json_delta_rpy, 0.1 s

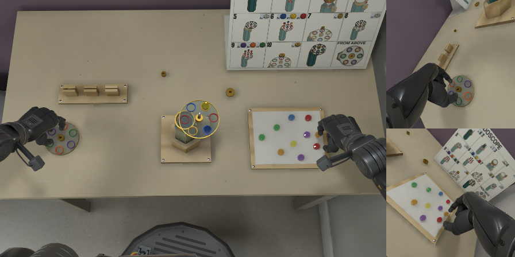R 511 -282 80, 0 0 -100, 88 47 0, 15, tips 15 25 125, 15 68 126, 7 44 75, -10 40 66, -22 39 60. L 352 420 52, 0 1 -100, -94 33 0, 17, tips 15 -24 124, 15 -70 125, 7 -43 74, -10 -41 66, -22 -39 59. Base. Camera 139 -16 1091, 30 7 -95, 25 -97 1

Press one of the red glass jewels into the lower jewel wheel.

{"right": {"position": {"x": 0.5, "y": -0.6, "z": -9.1}}}
